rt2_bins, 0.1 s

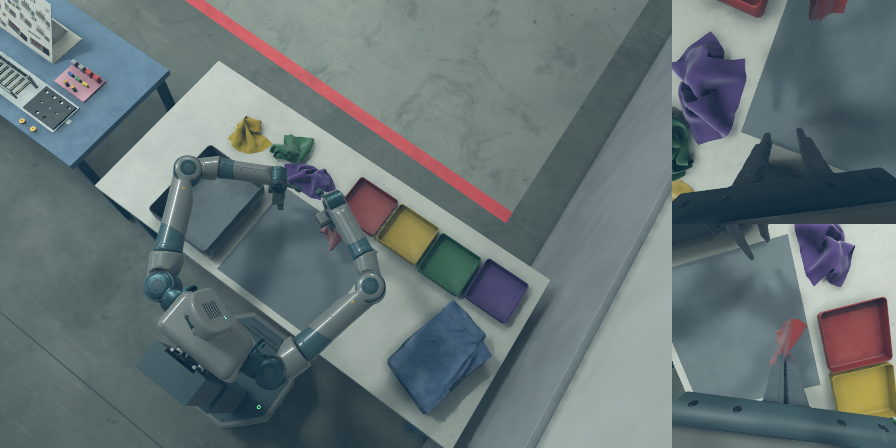R 667 -60 1008, 0 0 -100, 93 -38 0, 3. L 663 200 890, 0 0 -100, -86 -51 0, 46. Base. Camera 52 -410 2976, 30 16 -94, 59 -81 5

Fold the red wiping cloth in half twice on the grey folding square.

0 129 128 129 128 128 139 248 128 128 128 128 128 128 164 128 128 128
